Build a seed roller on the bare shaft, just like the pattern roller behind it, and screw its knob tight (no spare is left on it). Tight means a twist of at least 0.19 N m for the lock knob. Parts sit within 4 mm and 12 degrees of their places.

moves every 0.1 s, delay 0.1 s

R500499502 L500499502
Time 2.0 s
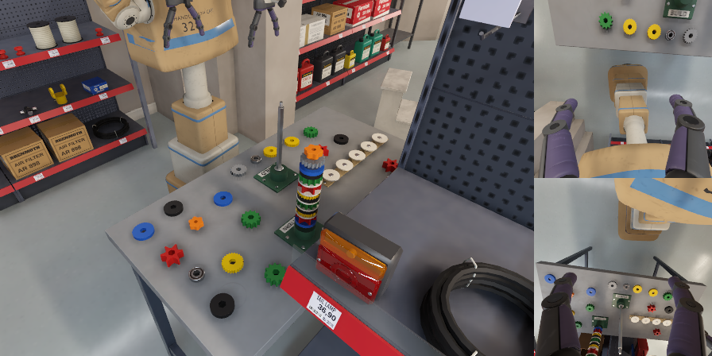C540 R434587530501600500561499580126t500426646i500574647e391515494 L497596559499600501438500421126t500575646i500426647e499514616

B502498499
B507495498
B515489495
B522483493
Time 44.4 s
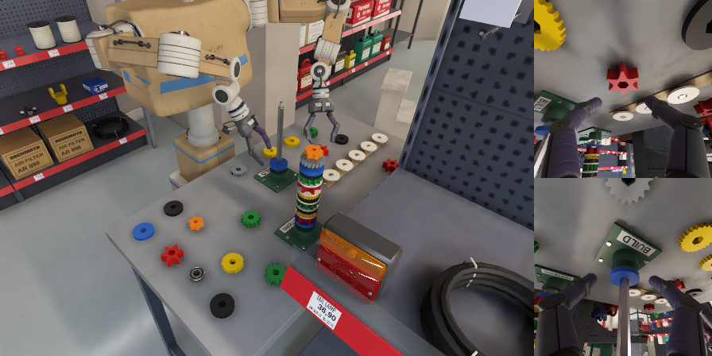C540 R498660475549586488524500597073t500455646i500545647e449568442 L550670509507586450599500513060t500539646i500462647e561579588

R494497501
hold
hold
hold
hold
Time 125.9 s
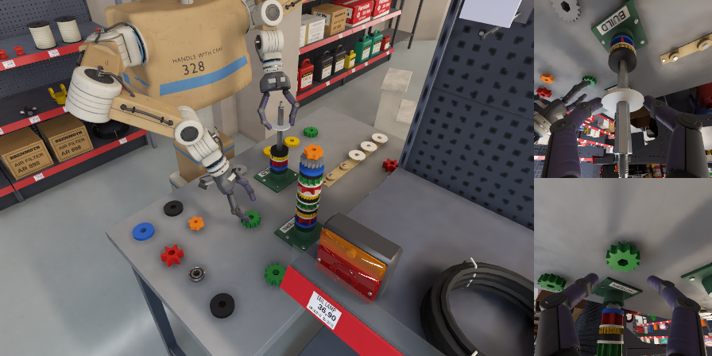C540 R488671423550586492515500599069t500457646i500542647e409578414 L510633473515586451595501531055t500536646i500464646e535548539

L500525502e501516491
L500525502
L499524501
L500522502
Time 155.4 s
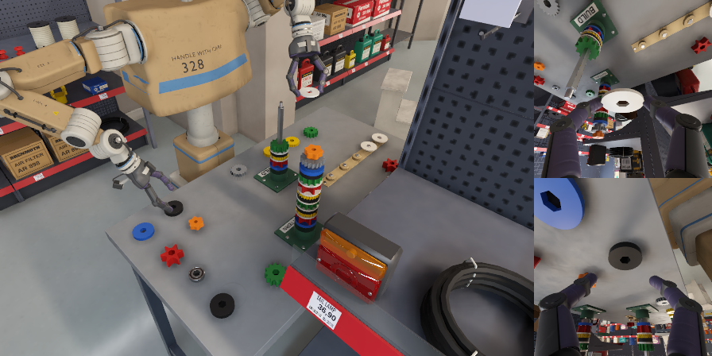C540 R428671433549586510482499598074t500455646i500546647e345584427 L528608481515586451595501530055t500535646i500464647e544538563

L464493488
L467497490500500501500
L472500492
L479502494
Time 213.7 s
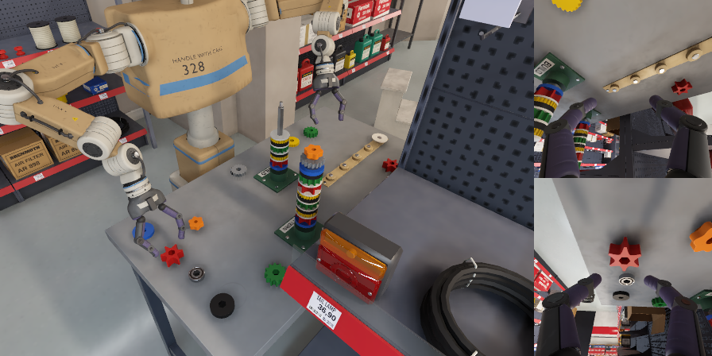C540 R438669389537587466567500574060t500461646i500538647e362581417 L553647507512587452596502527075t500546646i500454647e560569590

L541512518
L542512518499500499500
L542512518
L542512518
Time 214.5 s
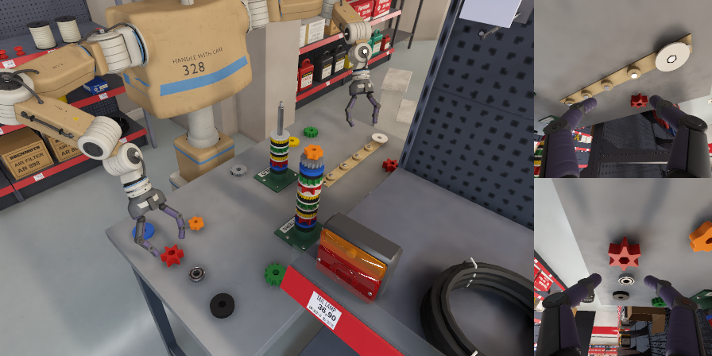C540 R438669389537587466567500574060t500461646i500538647e362582417 L590658522512586451596502526075t500546646i500454647e559577603

L535511516
L531511514
L526511512
L520512509
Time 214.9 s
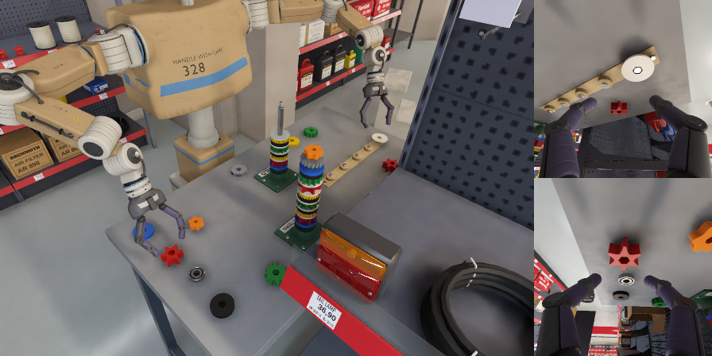C540 R438669389537587466567500574060t500461646i500538647e362582417 L605663528512586451597502526075t500546646i500454647e560579600

L513512507
L505511503
L500509502
hold
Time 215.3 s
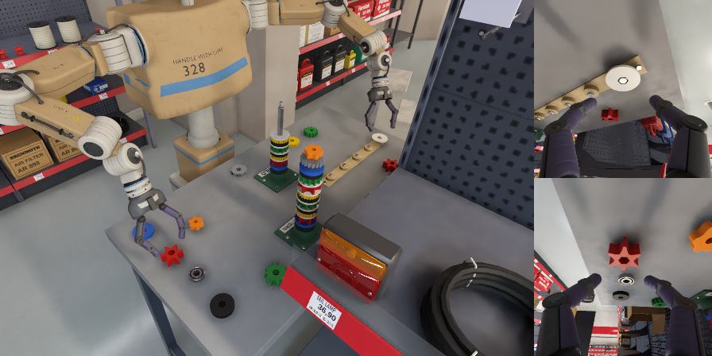C540 R438669389537587466567500574060t500461646i500538647e362582417 L610669530512586451596501526075t500546646i500454647e561583596

hold
hold
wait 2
L499498499
hold
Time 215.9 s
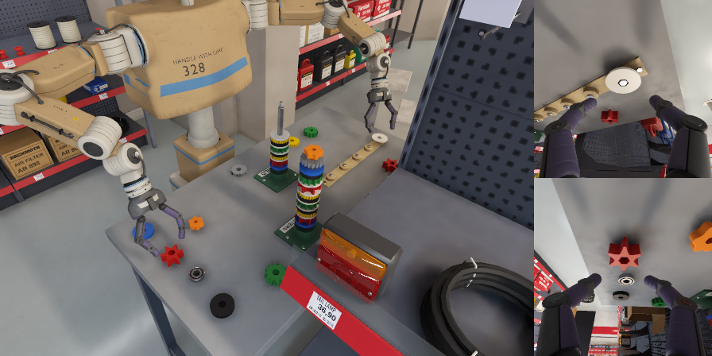C540 R438669389537587466567500574060t500461646i500538647e362582417 L609670530513586451596501527075t500546646i500454647e561583596

hold
hold
R500505502
R500511502
R500516502
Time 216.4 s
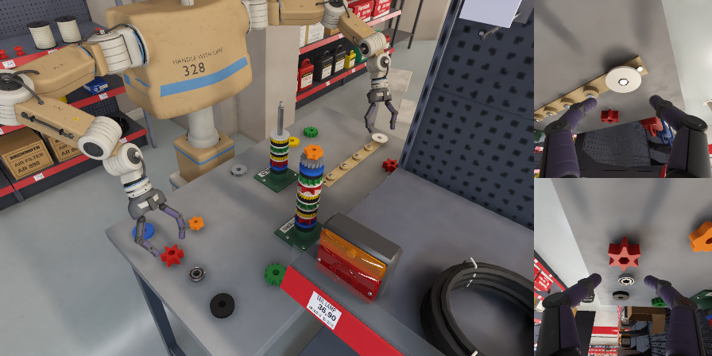C540 R438670389537587466567500574060t500461646i500538647e363582417 L609669529513586451596501527075t500546646i500454647e561583596

R500517502
R500516503
R500513502
R499507501
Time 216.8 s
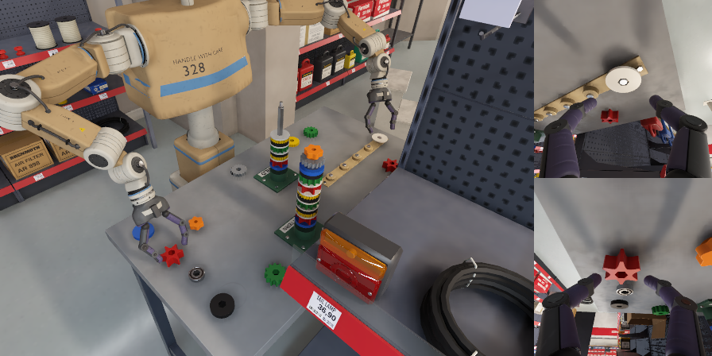C540 R438677390537587467567500574060t500461646i500538647e365585416 L609669529513586451596501527075t500546646i500454647e561583596

hold
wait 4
R499499500
hold
hold
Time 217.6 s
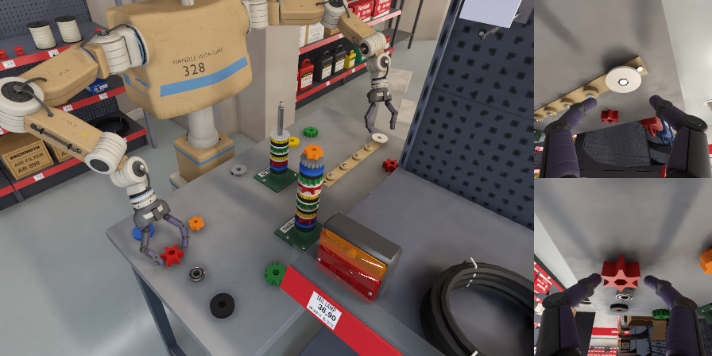C540 R438679390537587466567500574060t500461646i500538647e365586415 L609669529513586451596501527075t500546646i500454647e561583596

hold
R497499499
R495499498
R496499499
hold
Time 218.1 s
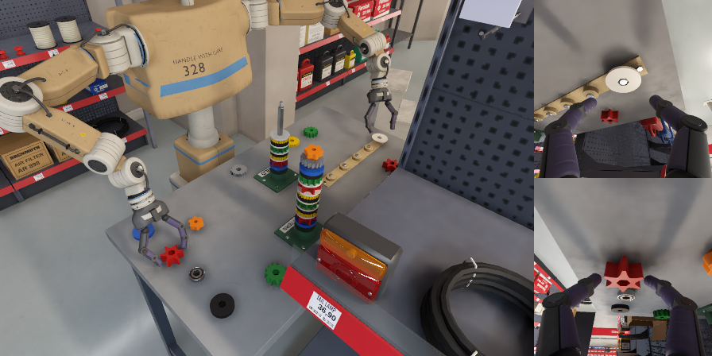C540 R437679389537587466567500574060t500461646i500538647e365586416 L609669529513586451596501526075t500546646i500454647e561583596

hold
Rt500512500i500488500
hold
Rt500512500i500488500
Rt500512500i500487499
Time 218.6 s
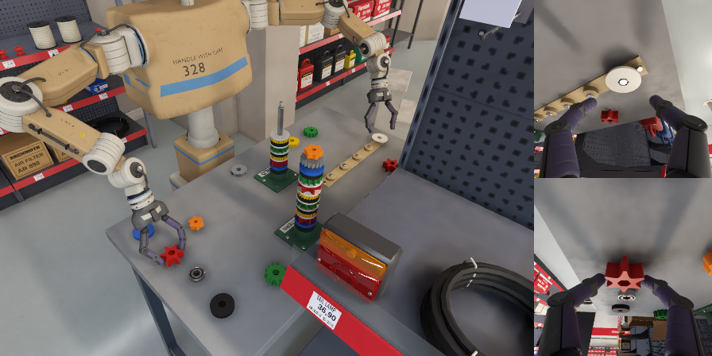C540 R437679389537587466567500574044t500470646i500530647e365586416 L609669529513586451596501527075t500546646i500454647e561583596

Rt500506500i500494499
Rt500503499i500493498
Rt500507497i500486495
Rt500511495i500481493
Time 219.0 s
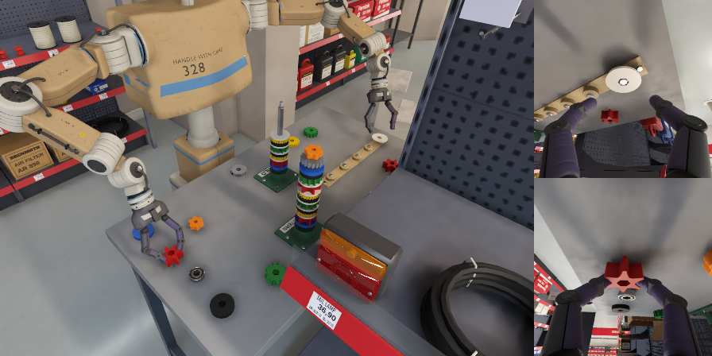C540 R437679389537587466567500574031t500476646i500525647e365586416 L609669529513586451596501527075t500546646i500454647e561583596

Rt500511496i500483494
Rt500512496i500482494
hold
hold
hold
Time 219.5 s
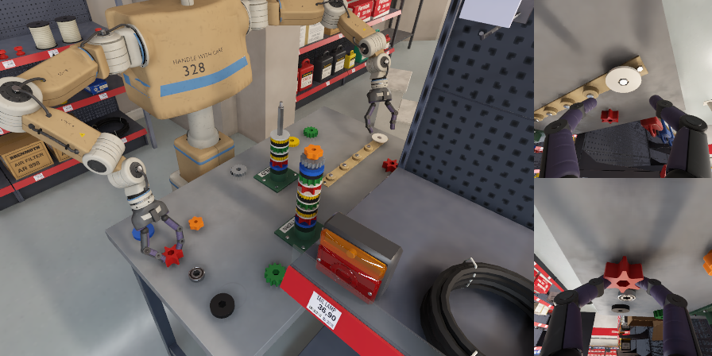C540 R437679389537587466567500574029t500477645i500523646e365586416 L609669529513586451596501527075t500546646i500454647e561583596

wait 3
R499497501
R499496501
R499494500
R500492500
R500488501
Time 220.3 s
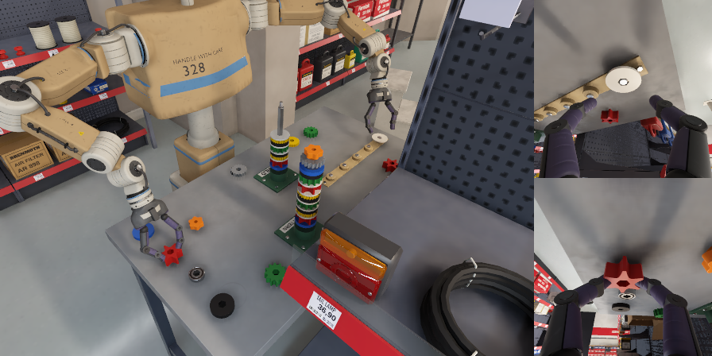C540 R437678389537587466567500574029t500477645i500523646e364586416 L609669529513586451596501527075t500546646i500454647e561583596

R500485501
R500481503
R502478505
R507477510
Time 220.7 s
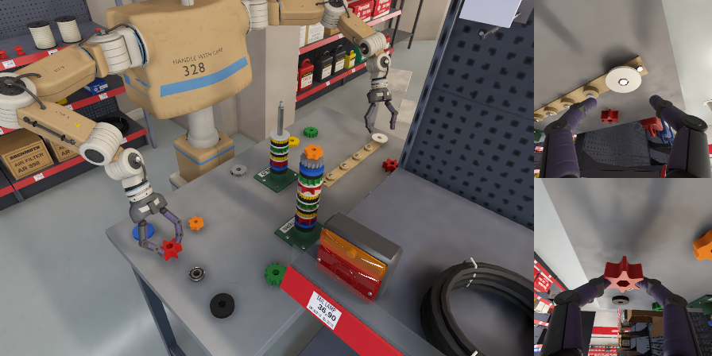C540 R437673389537586466567500574029t500477645i500523646e362584417 L609669529513586451596501527075t500546646i500454647e561583596

R512477515
R517475520500498500500
R519474523500497500500
R522472526500495500500
